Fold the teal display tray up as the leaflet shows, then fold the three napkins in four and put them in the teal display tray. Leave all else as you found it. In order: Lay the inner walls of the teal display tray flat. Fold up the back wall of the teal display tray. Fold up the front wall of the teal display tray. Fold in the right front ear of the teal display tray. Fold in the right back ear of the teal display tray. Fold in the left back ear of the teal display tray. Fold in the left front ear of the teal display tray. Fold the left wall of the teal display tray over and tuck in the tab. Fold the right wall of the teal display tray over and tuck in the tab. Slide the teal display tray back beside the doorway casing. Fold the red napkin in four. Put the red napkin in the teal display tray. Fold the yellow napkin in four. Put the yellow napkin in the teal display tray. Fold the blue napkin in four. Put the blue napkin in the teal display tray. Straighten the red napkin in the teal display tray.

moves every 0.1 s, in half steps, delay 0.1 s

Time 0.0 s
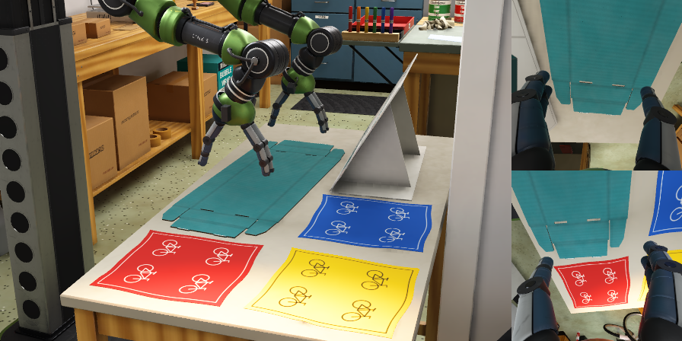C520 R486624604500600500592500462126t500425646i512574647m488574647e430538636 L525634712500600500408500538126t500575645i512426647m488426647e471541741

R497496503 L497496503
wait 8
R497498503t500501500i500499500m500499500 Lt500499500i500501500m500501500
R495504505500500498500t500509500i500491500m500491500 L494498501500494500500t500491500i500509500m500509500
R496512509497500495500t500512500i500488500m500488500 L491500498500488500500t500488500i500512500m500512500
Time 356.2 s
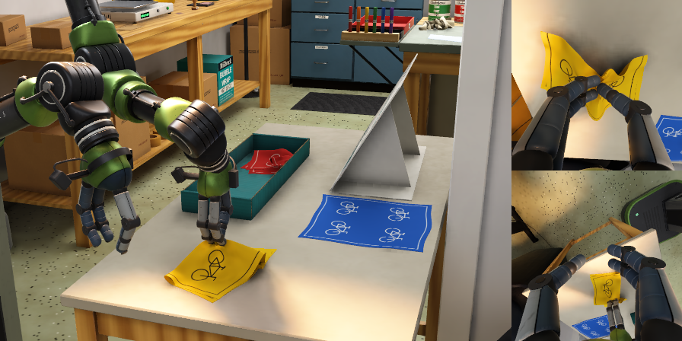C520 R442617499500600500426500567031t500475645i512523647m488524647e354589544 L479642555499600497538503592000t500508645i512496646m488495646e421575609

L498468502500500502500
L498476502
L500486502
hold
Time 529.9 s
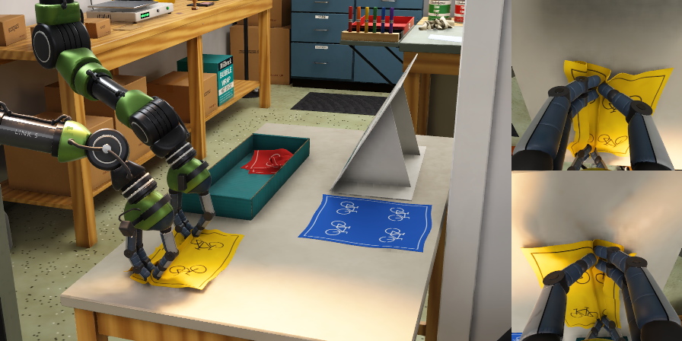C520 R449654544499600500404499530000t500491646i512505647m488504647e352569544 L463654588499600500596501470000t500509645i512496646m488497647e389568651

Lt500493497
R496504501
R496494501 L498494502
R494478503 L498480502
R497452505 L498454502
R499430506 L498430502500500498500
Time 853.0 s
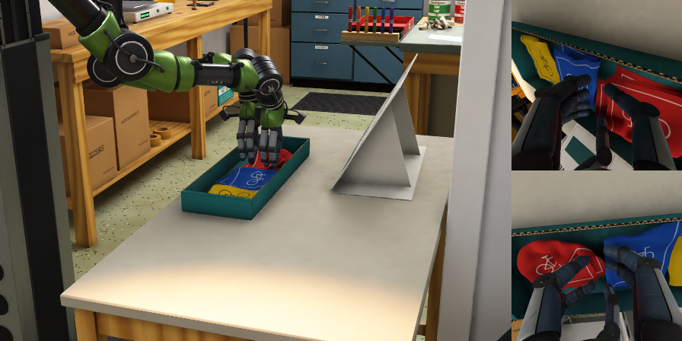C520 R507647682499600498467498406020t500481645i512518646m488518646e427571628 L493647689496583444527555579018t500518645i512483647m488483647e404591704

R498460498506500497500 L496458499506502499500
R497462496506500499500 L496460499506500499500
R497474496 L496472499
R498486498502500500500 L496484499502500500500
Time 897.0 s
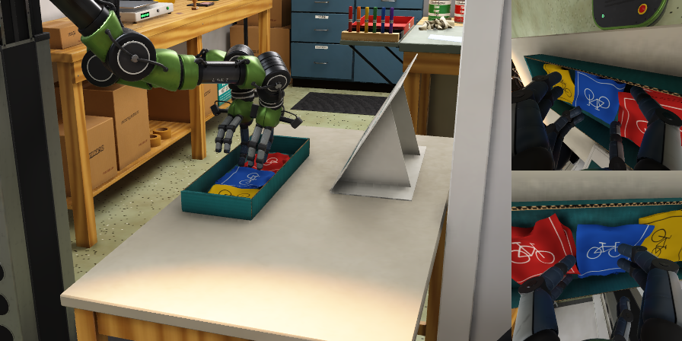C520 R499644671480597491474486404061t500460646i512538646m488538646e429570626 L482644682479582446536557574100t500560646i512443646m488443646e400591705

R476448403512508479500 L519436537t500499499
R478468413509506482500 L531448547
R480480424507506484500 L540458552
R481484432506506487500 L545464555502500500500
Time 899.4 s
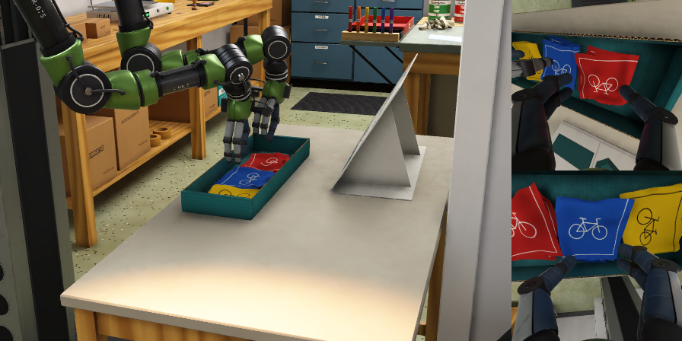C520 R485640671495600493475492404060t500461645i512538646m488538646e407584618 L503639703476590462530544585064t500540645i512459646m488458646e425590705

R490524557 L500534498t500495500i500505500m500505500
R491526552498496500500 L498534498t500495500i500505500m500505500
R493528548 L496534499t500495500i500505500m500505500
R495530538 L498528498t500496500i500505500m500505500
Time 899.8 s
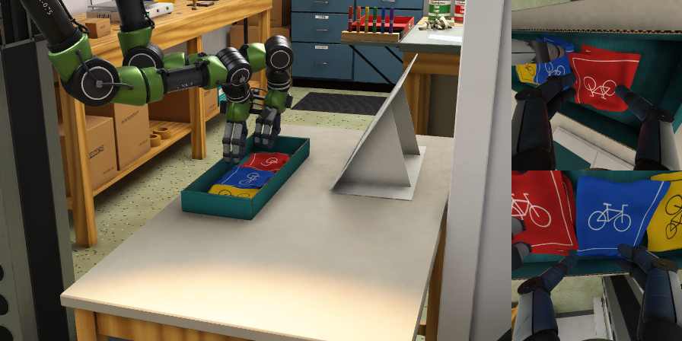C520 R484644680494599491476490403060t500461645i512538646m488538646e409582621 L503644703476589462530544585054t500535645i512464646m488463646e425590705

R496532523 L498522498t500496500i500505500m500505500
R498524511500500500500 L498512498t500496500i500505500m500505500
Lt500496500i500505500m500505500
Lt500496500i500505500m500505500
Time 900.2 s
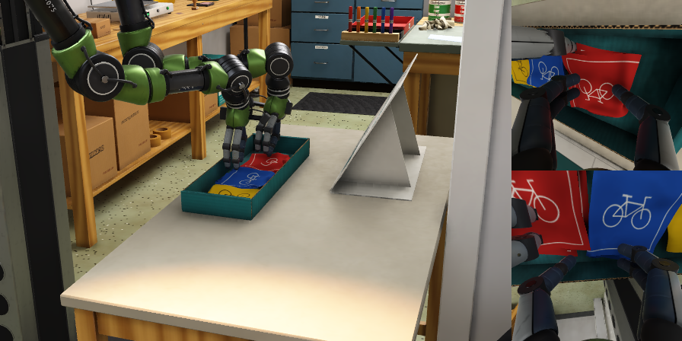C520 R484650684494599490477489403060t500461645i512538646m488538646e412580625 L503648702476589462530544585043t500530645i512470646m488469646e425590705

L498498498t500496500i500505500m500505500
Lt500496500i500505500m500505500
Lt500496500i500504500m500505500
Lt500496500i500504500m500505500
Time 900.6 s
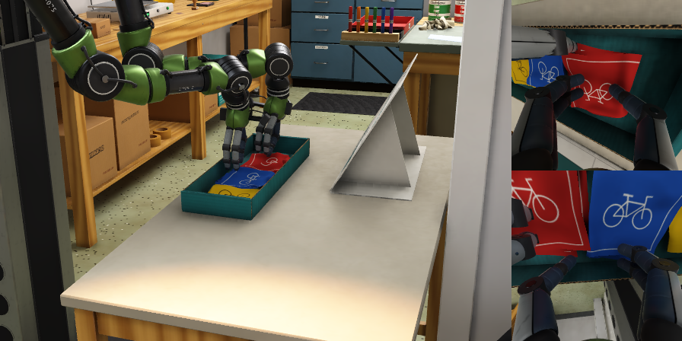C520 R484650684494599491477489403060t500461645i512538646m488538646e412580625 L503648702476589462530544585033t500525645i512475646m488475646e425590705

Lt500496500i500504500m500505500
Lt500496500i500504500m500505500
Lt500496500i500504500m500505500
Lt500496500i500504500m500505500
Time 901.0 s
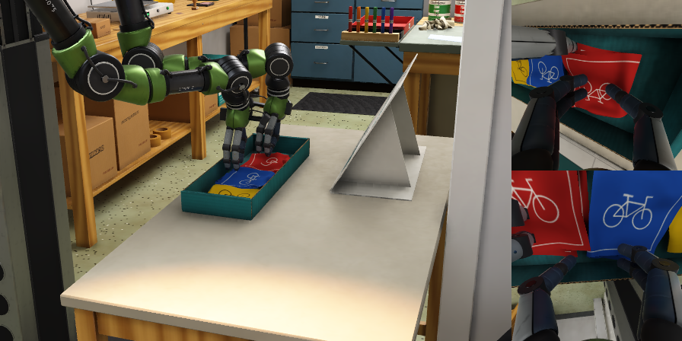C520 R484650684494599491477489403060t500461645i512538646m488538646e412581625 L503648702476589462530544585023t500520645i512480646m488481646e425590705

Lt500496500i500504500m500505500
Lt500496500i500504500m500505500
Lt500496500i500504500m500505500
Lt500496500i500504500m500505500
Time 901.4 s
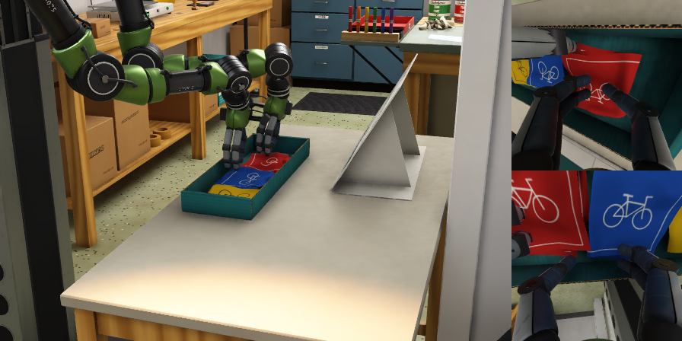C520 R484650684494599491477489403060t500461645i512538646m488538646e412581625 L503648702476589462530544585013t500516645i512484646m488486646e425590705

Lt500496500i500504500
Li500504500
Li500501500m500502500
Lt500497499i500502499m500503499
R498508500 L495494495t500502500i500498500m500498500
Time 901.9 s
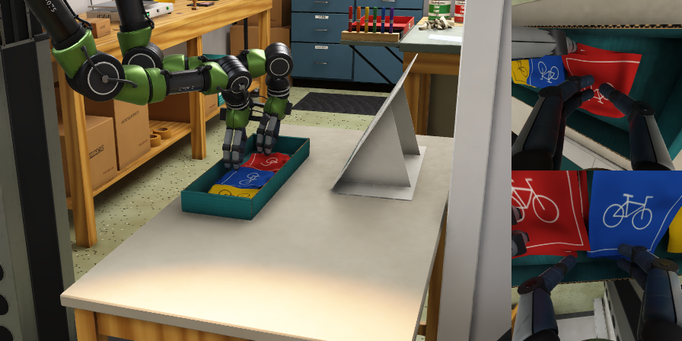C520 R484650684494599491477489403060t500461645i512538646m488538646e412581625 L503648702476589462530544585006t500512645i512488646m488490646e425590705

R498516500 L490492492t500512501i500489501m500488501
R498520498 L490494490t500519501i500482501m500480501
R498518498 L490500490t500517500i500484500m500482500
L492508491t500510500
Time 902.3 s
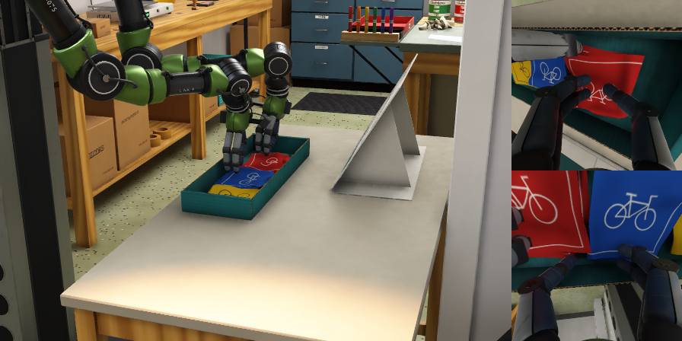C520 R484652684494599490477489403060t500461645i512538646m488538646e412580625 L502647701476589462530544585023t500521646i512480647m488481647e424591705

L495514495
L498512502
Rt500499501 L504506509
L505500515
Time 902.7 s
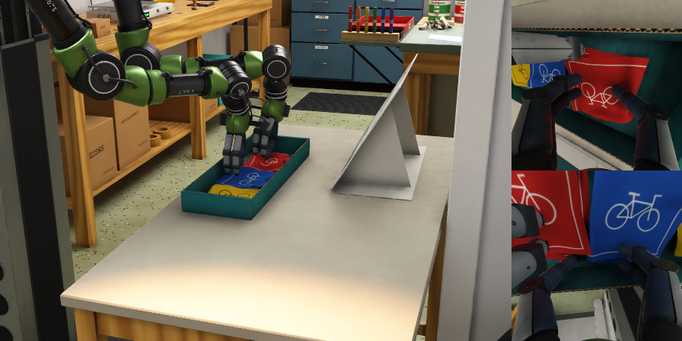C520 R484653684494599491477490403059t500461645i512538646m488538646e412580625 L502650701476589462530544585043t500531646i512470646m488470647e423591705

L505498517
L503498518
L505498515
hold
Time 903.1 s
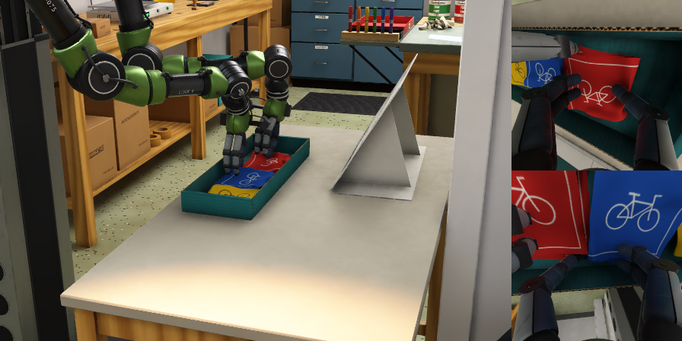C520 R484653684494599491477490403059t500462645i512538646m488538646e412580625 L503650704476589462530544585043t500531646i512470646m488470647e425590705

hold
Rt500498500
L498498500
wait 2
Rt500498501 L498488498
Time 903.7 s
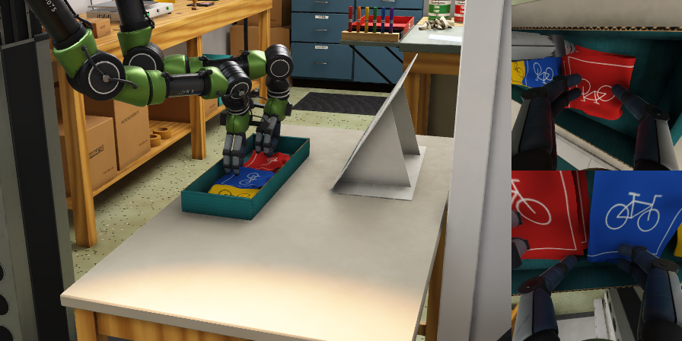C520 R484653684494599491477490403059t500461645i512538646m488538646e412580625 L503650705476589462530544585043t500531646i512470646m488470647e425590705

L497480494
Rt500497501 L494480487
L492490479
L492510479
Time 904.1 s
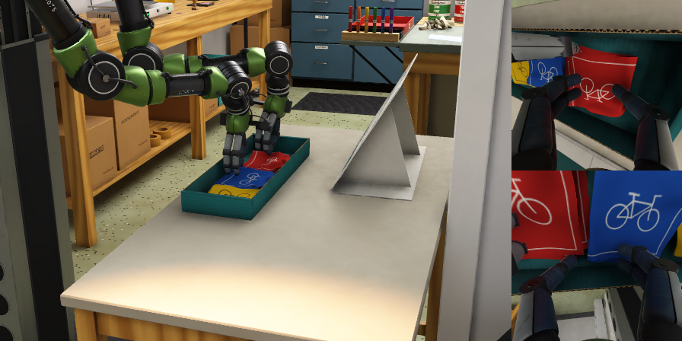C520 R484653684494599491477490403059t500462646i512538646m488538646e412580625 L503647704476589462530544585043t500531646i512470646m488470647e425590705

L495524485
R501504496 L498524498
R505504495t500497500 L501512508
R507504493 L503504514
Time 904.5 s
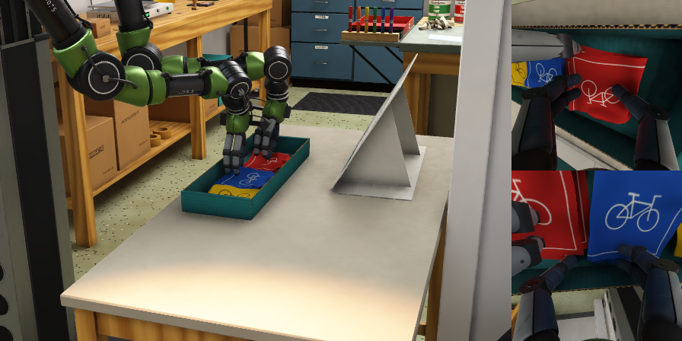C520 R484653684494599491477490403060t500461646i512538646m488538646e412580625 L503650702476589462530544585043t500530645i512470646m488470647e424591705

R507504493 L503502514t500502500
R507502493 L502502512
R507502493 L502500510t500504500
L501500506t500505501
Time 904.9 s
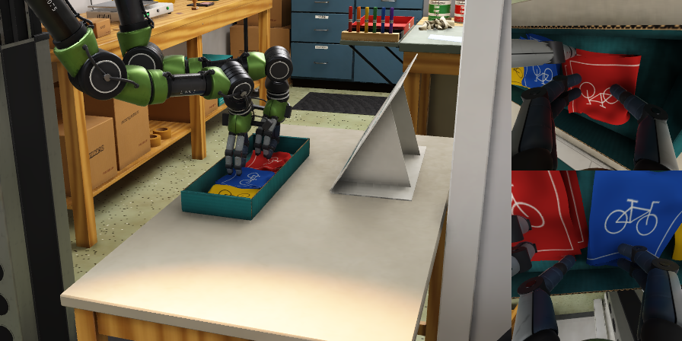C520 R485653683494599491477490403062t500459646i512538646m488538646e413580625 L503651704476589462530544585040t500528645i512470646m488470647e425590705

Lt500506501
Rt500501500
Lt500506501
Rt500502500 Lt500507501
Lt500507502
Rt500502500
Rt500503500 L498498500t500508502
R496492499 L498486500
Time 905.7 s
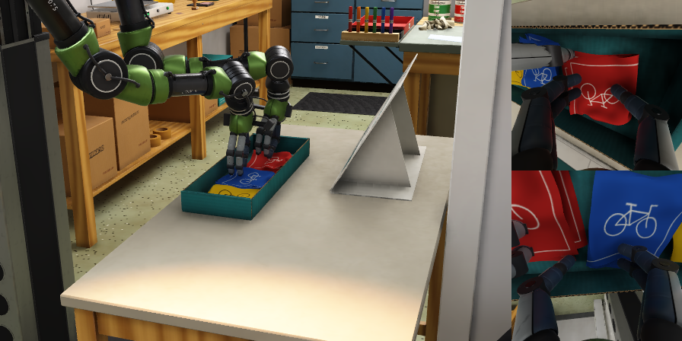C520 R486653683494599491477490403062t500459646i512538646m488538646e414579625 L504650705476589462530544585042t500529645i512470646m488470647e425590705

R495480497498500500500 L498468502t500508501
R501470492494502501500 L501438506
R507466482488504502500t500499500 L502414512t500499499
R519478472482506503500t500499500 L506400523t500495499
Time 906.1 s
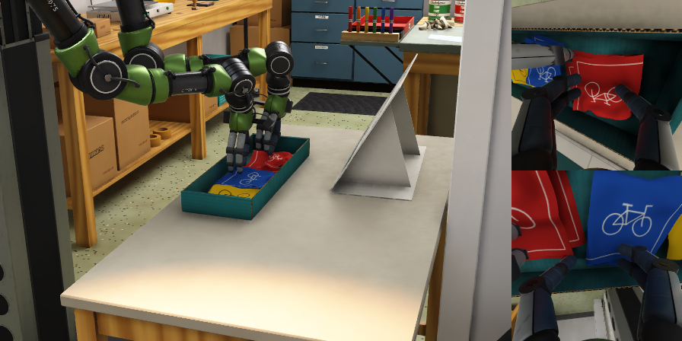C520 R486650682494599489476488404059t500462646i512538646m488538646e414580625 L504644705476589462530544585050t500537646i512470646m488470647e426590706

R528492466481504506500 L511398535
R525508471485504505500 L514406552505498493500
R517516481 L514418565512496486500t500498500
R504520491 L511440569515494481500
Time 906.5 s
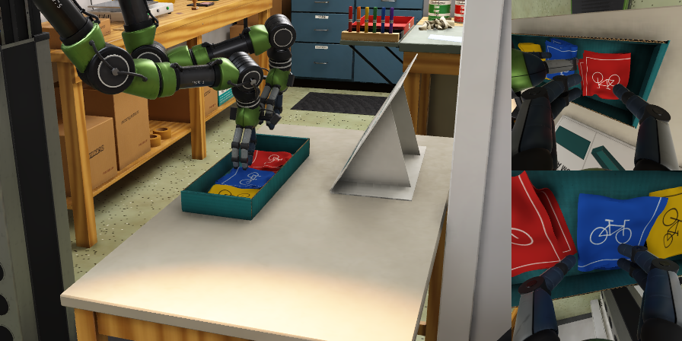C520 R491649677490597480474478406060t500461646i512538646m488538646e419576627 L506628712478591463530542586045t500532646i512470646m488470647e429590707

R497520496 L508460564516494479500
R490514500 L504480544
R487506505
R481504506
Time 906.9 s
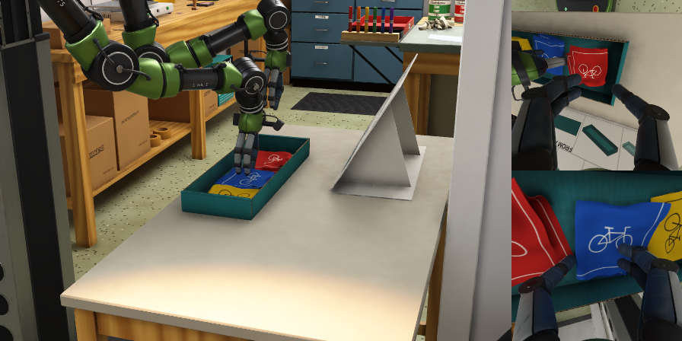C520 R491652677491597479474477406059t500461645i512538646m488538646e419576627 L508621722489595470531532589044t500531646i512470646m488470647e428590708

R479504508
R477504508 L498498498
R477504508
R483502505
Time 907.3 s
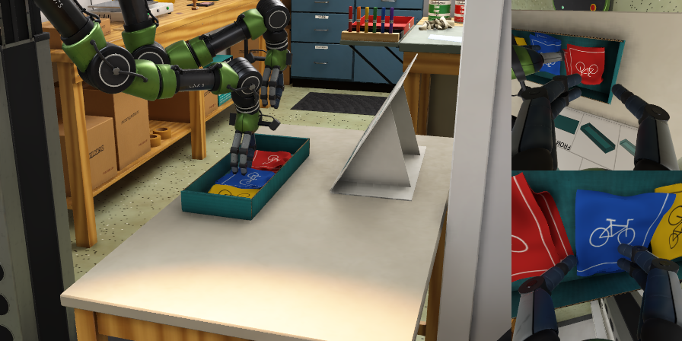C520 R488652678491597480474478406058t500462645i512538646m488538646e417577627 L508621723489595471531531590044t500531646i512470646m488470647e428590708

R488502502t500497500
hold
hold
Rt500497501
R496500499
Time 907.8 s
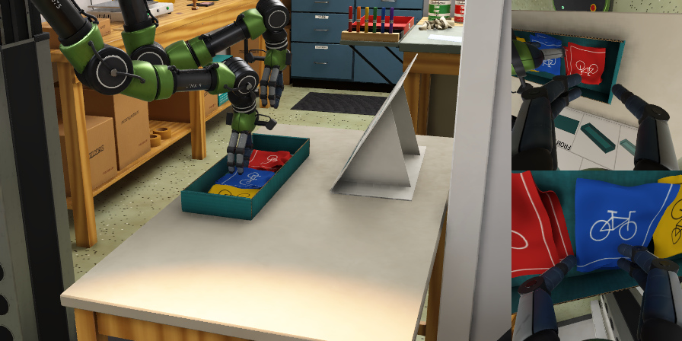C520 R487652679491597479474478406059t500462645i512538646m488538646e416578627 L508621723489595471531531590044t500531646i512470646m488470647e428590708

R496488501
R497472496500500500500
R505448483508502499500
R509432462515504495500t500501499
